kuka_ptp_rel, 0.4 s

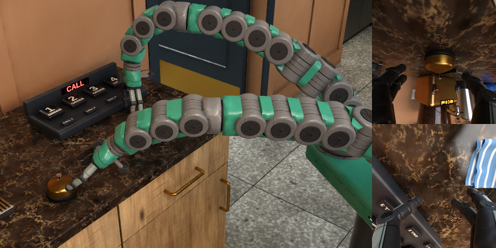R joints 12 18 10 8 -6 29 -128, 726 -520 53, 15 2 -99, -17 99 0, 72, tips 0 -32 146, 12 72 147, -12 41 146. L joints -44 24 14 4 0 14 -101, 947 -186 67, 71 -33 -63, 42 91 0, 109, tips 0 64 145, 12 -62 147, -12 -63 147. Camera 991 961 907, -26 -81 -53, -95 31 -1

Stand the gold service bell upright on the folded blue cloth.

R: GRIP(71.4)
L: PTP_REL {A1 3.93, A2 4.09, A3 -2.30, A4 -5.09, A5 3.74, A6 3.52, A7 2.83}
L: GRIP(99.3)
L: SET_thumb({thumb_x 0.0, thumb_y -3.4, thumb_z 1.0})
L: SET_index({index_x 0.0, index_y 3.2, index_z 0.6})
L: SET_middle({middle_x 0.0, middle_y 3.0, middle_z 0.3})
